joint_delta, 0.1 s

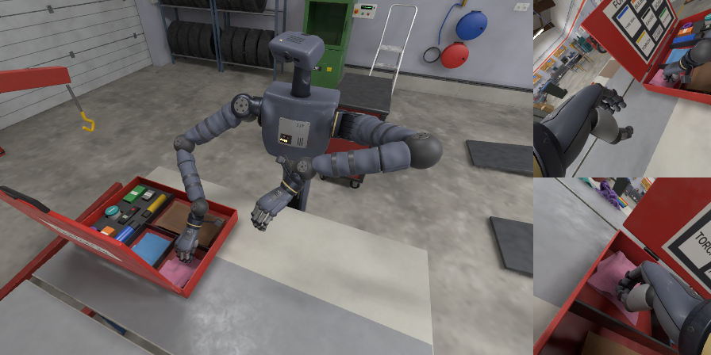R joints 37 54 -72 95 3 -43 80, 556 -298 21, 20 -1 -98, 98 -7 20, 0, tips 16 48 120, 21 56 124, 4 54 124, -12 52 122, -28 54 109. L joints 114 33 -116 124 51 -44 75, 480 4 318, 14 -11 -98, -77 62 -18, 39, tips 15 -20 124, 21 -74 125, 4 -74 126, -13 -74 122, -27 -77 109. Torso joints 807. Base. Camera 972 177 982, -70 -24 -67, -33 95 1

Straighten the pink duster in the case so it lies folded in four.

R515504495508533491480500t501505498i499493498m500498499r500500500l500500500 L500500500500500500500501t500500500i500500500r500500500l500500500 B500500500
